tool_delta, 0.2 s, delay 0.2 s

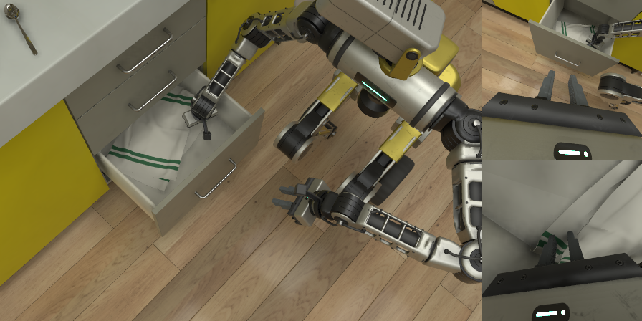R -54 1597 833, -14 96 24, -88 0 -48, 22. L 182 1204 417, -61 70 37, 52 0 86, 28. Camera 1765, 6 92 39, 100 -6 0

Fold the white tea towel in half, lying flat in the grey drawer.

R500499502500500499490 L500500500
